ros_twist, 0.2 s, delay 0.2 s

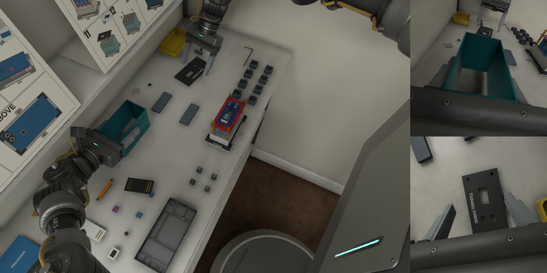R 640 -359 884, 3 50 -87, 100 -6 0, 81. L 650 -35 917, 8 -97 -22, -100 -8 0, 66. Base. Camera 239 205 1585, 27 -43 -86, -83 -56 2

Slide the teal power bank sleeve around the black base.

right_twist: {linear: {x: 0.000, y: 0.000, z: 0.000}, angular: {x: 0.00, y: 0.00, z: 0.00}}
right_gripper: {position: 0.081}
left_twist: {linear: {x: -0.158, y: -0.047, z: 0.054}, angular: {x: 0.00, y: 0.00, z: 0.00}}
left_gripper: {position: 0.055}
cmd_vel: {linear: {x: 0.000, y: 0.000}, angular: {z: 0.00}}
